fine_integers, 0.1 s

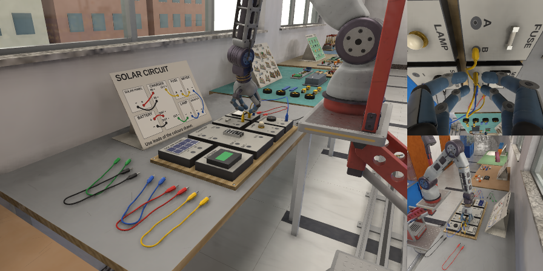R 628 -120 84, 0 -37 -93, 100 0 0, 22, tips 18 -20 131, 18 18 128, -18 18 147, -18 -18 146. Base. Camera 128 991 451, 51 -78 -37, -84 -54 -1
62761,-12041,8380,20092,20135,-3882,2184,1842,-1967,13053,1842,1817,12794,-1842,1771,14699,-1842,-1826,14645,0,0,0

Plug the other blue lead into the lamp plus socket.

62760,-12042,8780,20097,20127,-3880,2213,1842,-2046,13025,1842,1738,12787,-1842,1759,14704,-1842,-1851,14659,3,0,0
